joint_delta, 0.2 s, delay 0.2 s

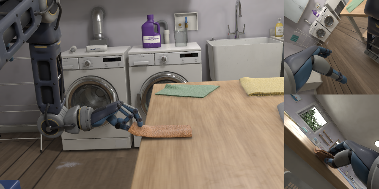R joints 9 59 7 109 83 -95 -12, 644 -378 27, 0 -81 -59, 0 -59 81, 6, tips 13 29 104, 19 47 105, 5 48 105, -9 34 54. L joints 2 9 31 117 134 -29 -117, 641 -41 215, 0 0 -100, -100 0 0, 81, tips 13 10 103, 18 -89 104, 3 -89 105, -11 -90 102. Torso joints 524. Camera -290 -481 318, 97 9 -22, 7 -100 -6

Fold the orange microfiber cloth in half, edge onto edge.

R576386544532514644404499t500500501i500499500m500499500r500500501
